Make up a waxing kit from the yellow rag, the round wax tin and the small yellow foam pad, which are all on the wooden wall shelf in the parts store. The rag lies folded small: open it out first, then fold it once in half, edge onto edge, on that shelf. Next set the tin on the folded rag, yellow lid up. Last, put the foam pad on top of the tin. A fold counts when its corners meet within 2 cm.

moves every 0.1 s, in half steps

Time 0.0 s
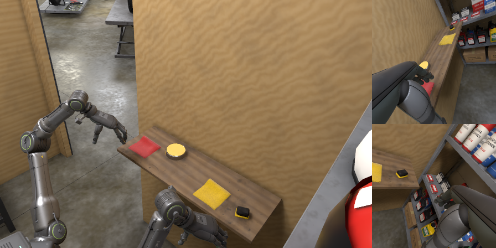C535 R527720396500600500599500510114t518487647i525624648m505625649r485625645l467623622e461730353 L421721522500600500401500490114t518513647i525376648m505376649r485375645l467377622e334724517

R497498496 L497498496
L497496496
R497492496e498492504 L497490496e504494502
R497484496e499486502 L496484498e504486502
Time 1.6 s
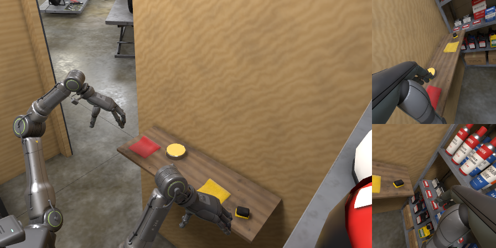C535 R527696396500600500599500510114t518487647i525624648m505625649r485625645l467623622e459704354 L421697522500600500401500490114t518513647i525376648m505376649r485375645l467377622e334699515

R497440496e496438503 L497438496e503442499
R496442495e499442502 L497440496e503444504
R496440495e496440503 L497438496e504442502
R496442495e501444503 L497442496e504446505
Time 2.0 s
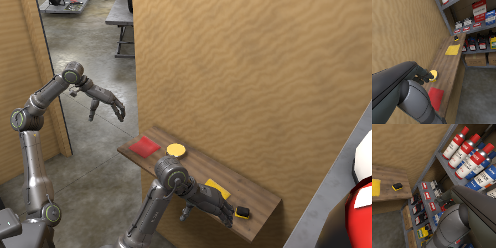C535 R527686396500600500599500510114t518487647i525624648m505625649r485625645l467623622e459695353 L421686522500600500401500490114t518513647i525376648m505376649r485375645l467377622e334690515

R497440496e496438503 L497440496e504442502
R497442496e498442504 L497440496e503444504
R497440496e495436504 L497438496e504440500
R495440497e496440503 L497438496e504442502
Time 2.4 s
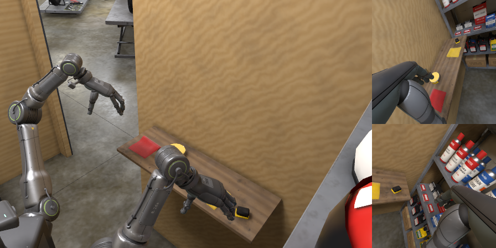C535 R527677396500600500599500510114t518487647i525624648m505625649r485625645l467623622e459686353 L421677522500600500401500490114t518513647i525376648m505376649r485375645l467377622e334681515

R495442497e498442504 L497440496e503442504
R495440497e496438503 L496438498e504442502
R497442496e496440503 L496440498e504442502
R497442496e496440503 L496440498e504442502
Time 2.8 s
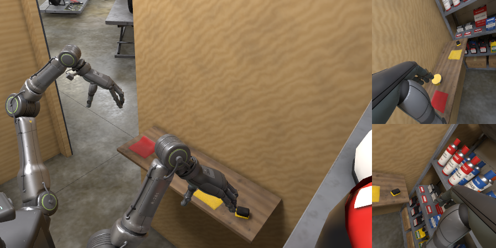C535 R527667396500600500599500510114t518487647i525624648m505625649r485625645l467623622e459677354 L421668522500600500401500490114t518513647i525376648m505376649r485375645l467377622e334672515

R496442495e499444502 L497442496e503444504
R496440495e496440503 L497440496e504442502
R496442495e499442502 L497440496e503444504
R496440495e496438503 L497438496e504442502
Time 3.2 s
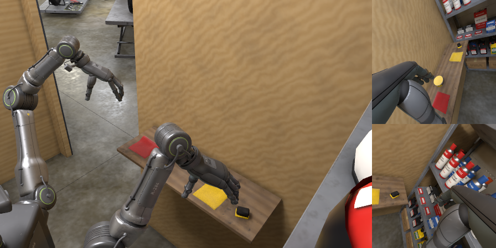C535 R527658396500600500599500510114t518487647i525624648m505625649r485625645l467623622e459668354 L421659522500600500401500490114t518513647i525376648m505376649r485375645l467377622e334663515

R496438495e496436503 L497438496e504440500
R496438495e494434503 L497438496e504440500
R496442495e498440504 L497440496e504442502
R496442495e498442504 L497440496e504444502
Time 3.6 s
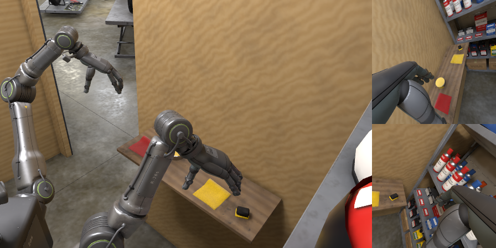C535 R527649396500600500599500510114t518487647i525624648m505625649r485625645l467623622e459658353 L421650522500600500401500490114t518513647i525376648m505376649r485375645l467377622e334653515

R497440496e496438503 L497438496e504442502
R497438496e494434503 L497436496e504440502
R496438495e494434503 L497436496e504440502
R496438495e496438503 L496438495e504440502
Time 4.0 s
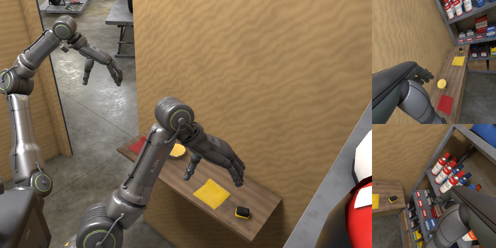C535 R527640396500600500599500510114t518487647i525624648m505625649r485625645l467623622e459649353 L421640522500600500401500490114t518513647i525376648m505376649r485375645l467377622e334644515

R496440495e498440504 L496438495e504440502
R496440495e498440504 L497440496e504442502
R496442495e498440504 L497440496e504442502
R496442495e496440503 L497440496e504442502
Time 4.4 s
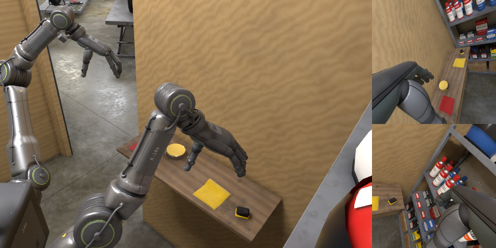C535 R527631396500600500599500510114t518487647i525624648m505625649r485625645l467623622e459640353 L421632522500600500401500490114t518513647i525376648m505376649r485375645l467377622e334635515

R496444495e501446503 L497442496e504446505
R496450495e510456503 L497448496e505452512
R496458495e514466503 L497456496e505462516
R497468496e510472503 L497466496e504470514
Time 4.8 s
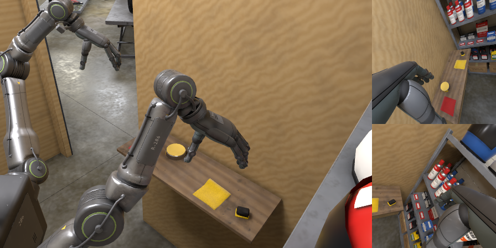C535 R527623396500600500599500510114t518487647i525624648m505625649r485625645l467623622e460633353 L421623522500600500401500490114t518513647i525376648m505376649r485375645l467377622e334627516

R496476498e503476504 L497476496e504478509
R496486495 L496484498
hold
R494494494
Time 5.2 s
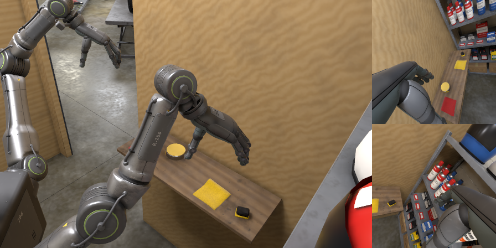C535 R527621396500600500599500510114t518487647i525624648m505625649r485625645l467623622e461631353 L421621522500600500401500490114t518513647i525376648m505376649r485375645l467377622e334624517

hold
hold
hold
hold
R496492495e496492503 L497490496e504492500
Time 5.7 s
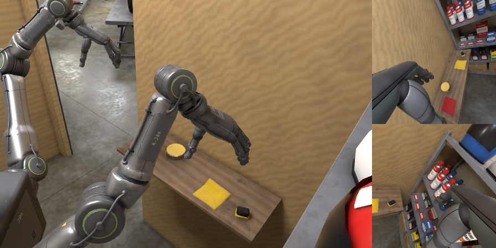C535 R527620396500600500599500510114t518487647i525624648m505625649r485625645l467623622e461630353 L421621522500600500401500490114t518513647i525376648m505376649r485375645l467377622e334624517

R496478495e496476503 L496476495e504478500
R496458495e494456503 L496456495e504458497
R496440495e486434504 L496440495e503442495
R494432494e484424505 L496430495e505432491
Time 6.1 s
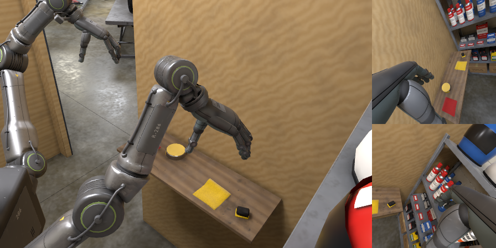C535 R527614396500600500599500510114t518487647i525624648m505625649r485625645l467623622e461625353 L421614522500600500401500490114t518513647i525376648m505376649r485375645l467377622e334619516

R494432494e486426504 L496432495e506434494
R496444495e501444503 L497442496e504446505
R497462496e508468502 L497462496e504464514
hold
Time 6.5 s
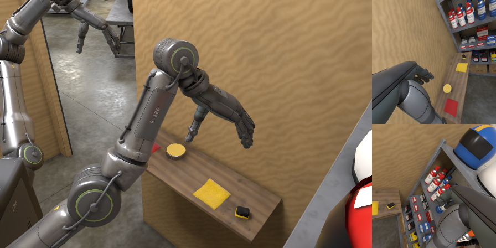C535 R527606396500600500599500510114t518487647i525624648m505625649r485625645l467623622e460615353 L421606522500600500401500490114t518513647i525376648m505376649r485375645l467377622e334610516

hold
hold
hold
hold
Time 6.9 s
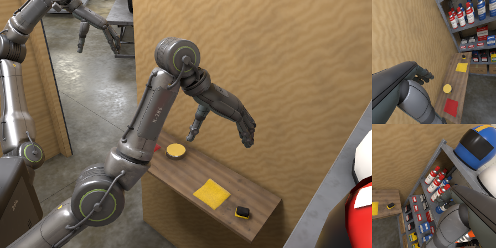C535 R528606396500600500599500510114t518487647i525624648m505625649r485625645l467623622e461615353 L421606522500600500401500490114t518513647i525376648m505376649r485375645l467377622e334609517

hold
hold
Li499500500m500503500
L499498497i497500500m500523497r500515501l500504502
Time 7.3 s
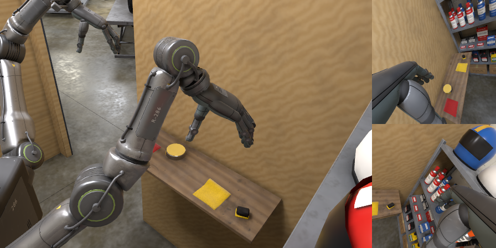C535 R527605396500600500599500510114t518487647i525624648m505625649r485625645l467623622e461615353 L421606522500600500401500490114t518513647i524376648m505378649r485376645l467377622e334609517

Li495500500m501556479r500546492l503532508
Li495500500m502564451r502571461l507565492
R494498494 Li496500500m502542447r503557441l508568457
Lm502515465r502526451l505539446
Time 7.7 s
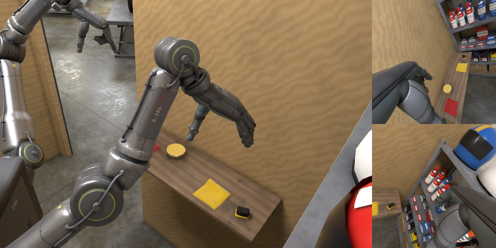C535 R527605396500600500599500510114t518487647i525624648m505625649r485625645l467623622e461615353 L421606522500600500401500490084t518513647i519376648m507446603r487449606l474446611e334609517

Ll501508463
Lm500501496r501500494l500499485
Li500498499m500500498r501500497
Lr500500497l501500498
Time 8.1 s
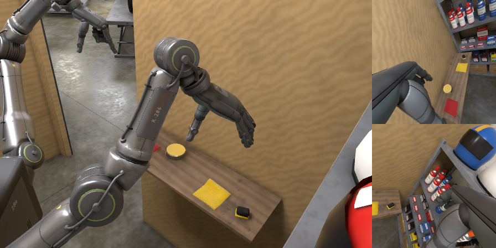C535 R527605396500600500599500510114t518487647i525624648m505625649r485625645l467623622e461615353 L421606522500600500401500490081t518513647i518380649m507448589r489453582l475454573e334609517

L498500499r500500497l500500498
L497500501
L500502504500498500500r500499498
L502506508498496499500
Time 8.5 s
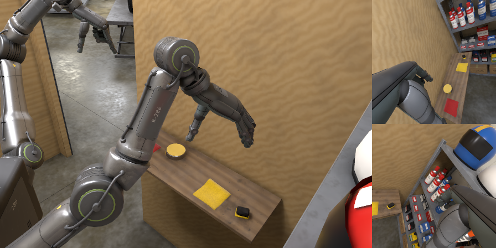C535 R527605396500600500599500510114t518487647i525624648m505625649r485625645l467623622e461615353 L421606523500600500401500490080t518513647i518381649m507448589r488453580l474454571e334609517

L504508514
L505512516496496498500
L507514520496494498500
L510518524496492498500
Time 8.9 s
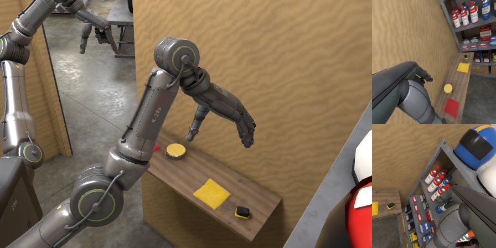C535 R527605396500600500599500510114t518487647i525624648m505625649r485625645l467623622e461615353 L423608526501600498401500487080t518513647i518381649m507448589r488452579l474454571e335612520

L513520527496492498500
L515522531496492500500
L517524532496492500500
L520528535496490500500
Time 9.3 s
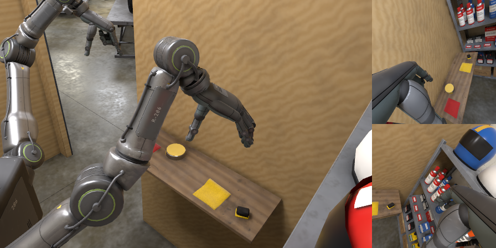C535 R527605396500600500599500510114t518487647i525624648m505625649r485625645l467623622e461615353 L426612531501600495402500482080t518513647i518381649m507448589r488452579l474454571e338616525

L523532537496488498500
L527534539495488497500
L530538541494486499500
L535540541494486499500
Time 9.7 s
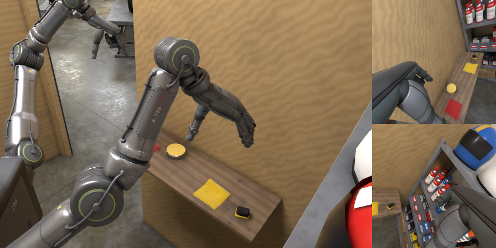C535 R527605396500600500599500510114t518487647i525624648m505625649r485625645l467623622e461615353 L431618538503600492403500475080t518513647i518381649m507448589r488452579l474454571e343623531

L537544540494486499500
L540546540492486498500
L545548538492486498500
L550552538492484498500
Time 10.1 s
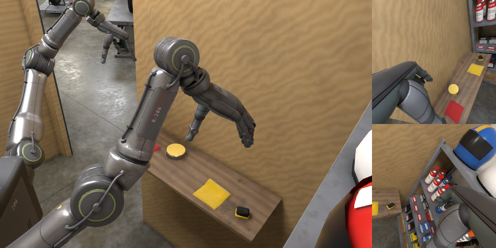C535 R527605396500600500599500510114t518487647i525624648m505625649r485625645l467623622e461615353 L438625545504599487405500468080t518513647i518381649m507448589r488452579l474454571e350631537

L553556537492482498500e559556534
L556558535492482498500e565566535
L563558531492482498500e572568532
L567560527492482498500e575570529
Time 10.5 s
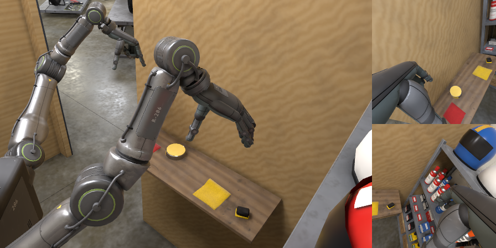C535 R527605396500600500599500510114t518487647i525624648m505625649r485625645l467623622e461615353 L448634551506598483409499459080t518513647i518381649m507448589r488452579l474454571e359640542

L572562523492482498500
L576564518492480498500
L579564513490480497500
L582564508489480499500
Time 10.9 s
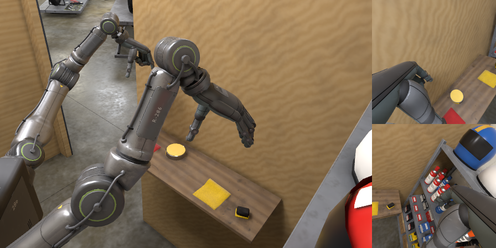C535 R527605396500600500599500510114t518487647i525624648m505625649r485625645l467623622e461615353 L459643554509597479413497451080t518513647i518381649m507448589r488452579l474454571e371650545

L585564503489480499500
L590562498491480500500
L593562491492480498500
L595560483492480498500
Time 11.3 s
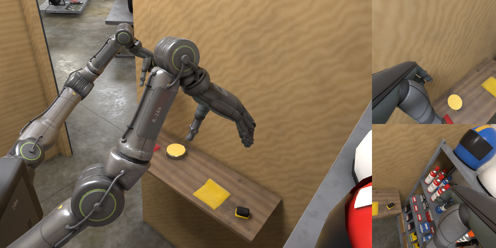C535 R527605396500600500599500510114t518487647i525624648m505625649r485625645l467623622e461615353 L475655554512596474420494441080t518513647i518381649m507448589r488452579l474454571e386661546

L597560475492480498500
L598556469490480497500
L600554463490480497500
L600552458492480498500
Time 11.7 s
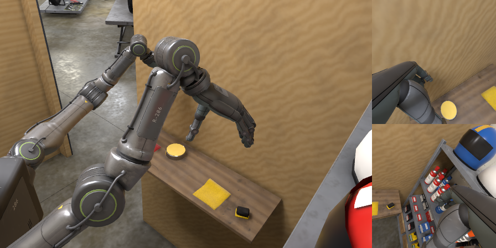C535 R528605396500600500599500510114t518487647i525624648m505625649r485625645l467623622e461615353 L489663551516594470426492434080t518513647i518381649m507448589r488452579l474454571e401671543

L599550451492480498500
L598548444492480498500
L597546438493480496500
L595546433495480497500
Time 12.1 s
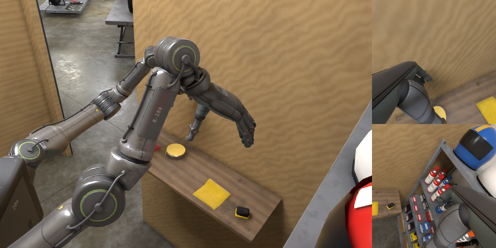C535 R528605396500600500599500510114t518487647i525624648m505625649r485625645l467623622e461615353 L507672542521592467434488426080t518513647i518381649m507448589r488452579l474454571e417680536

L594544430496482498500
L592546427498484499500
L587548427498486499500
L583554426500486500500
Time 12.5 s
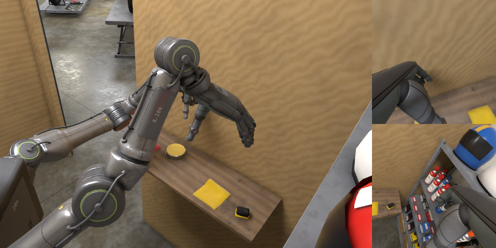C535 R528605396500600500599500510114t518487647i525624648m505625649r485625645l467623622e461615353 L522680531524592468441487420080t518513647i518381649m507448589r488452579l474454571e432687526

L578558426501488503500
L574562426504490505500
L571566427506494506500
L564572428509496505500
